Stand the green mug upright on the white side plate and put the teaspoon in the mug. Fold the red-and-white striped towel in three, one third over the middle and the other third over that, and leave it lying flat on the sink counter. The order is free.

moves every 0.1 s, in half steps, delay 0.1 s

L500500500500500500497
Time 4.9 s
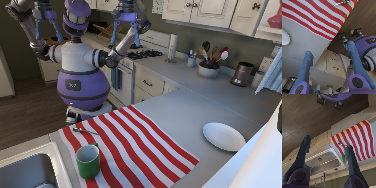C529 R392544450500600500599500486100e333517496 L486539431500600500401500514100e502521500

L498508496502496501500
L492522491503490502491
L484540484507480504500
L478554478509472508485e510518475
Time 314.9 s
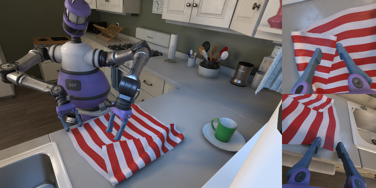C529 R428636398555547431422500437045e322595459 L475622372473592473430500571042e504554463

L479510485495498504500
L496504495
hold
hold
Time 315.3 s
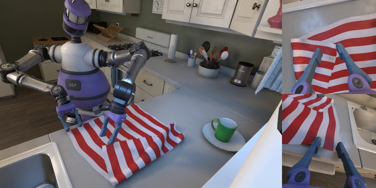C529 R428636398555547431422500437045e322595459 L472623370471591471429500571042e503555462

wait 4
L503500499
hold
hold
hold
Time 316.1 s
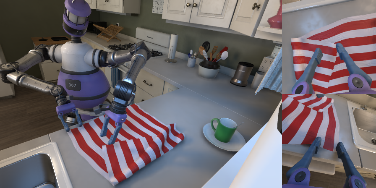C529 R428636398555547431422500437045e322595459 L473623370471591471429500571042e504555462

L500512500500498500500
L501524503500494500500
L504538505500490500500
R498508499 L505546503500488500500
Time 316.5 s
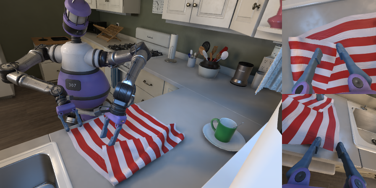C529 R428636398555547431422500437045e322595459 L473629370473591470426500567042e504556462

L503546502500490500500
L502538501
L502528501
L500518500
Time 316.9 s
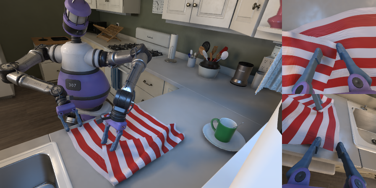C529 R428636398556547431422500437045e321595459 L474636371474591469424500564042e505558461

L499508497
hold
hold
L501504498502500501497
L503504499502500501486
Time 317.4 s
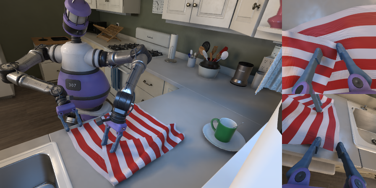C529 R428636398556547431422500437045e322595459 L474637371474591469424500564042e505559461

L505504496
R498508499502500501500 L506504494500500500490
L507504492500500500490
L508504491500500500490
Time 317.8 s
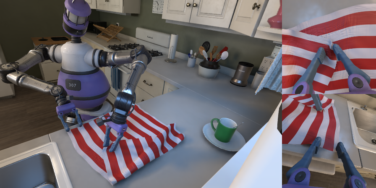C529 R428636398556547432422500437045e321595459 L475637370474591469424500564018e505560461

L508504491500500500491
L507504492500500500494
L507504492
L507504492500500500495
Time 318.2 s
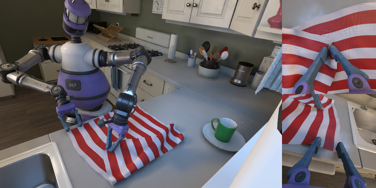C529 R428636398556547432422500437045e321595459 L476637368474591469424500564003e504561460

L507504492
hold
L499500497
L497492498
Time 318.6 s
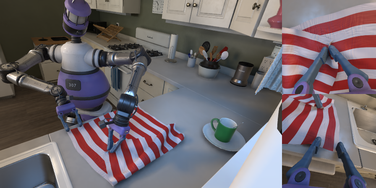C529 R428636398556547432422500437045e321595459 L477637367474591469424500565002e504561459

L494482499e493484500
L491474499
L493476500
L496484500
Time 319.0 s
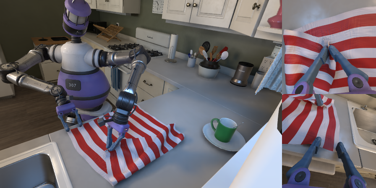C529 R428636398556547432422500437045e321595459 L476632367474591469424500564002e503558460

hold
L498498499
hold
hold
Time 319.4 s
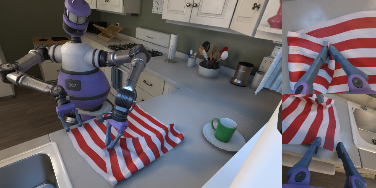C529 R428636398556547432422500437045e321595459 L475631368474591469424500564002e503558460

hold
hold
L499502497
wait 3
L494500494499496502500
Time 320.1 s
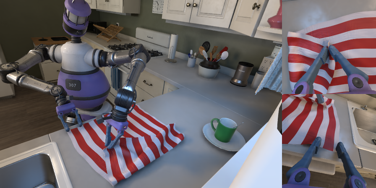C529 R428636398556547432422500437045e321595459 L475631367474591469424500564002e503558460

L487500490499490502500
L480498484496482502500
L474496478494476503500e488496493
L470498476494476503500e484498491
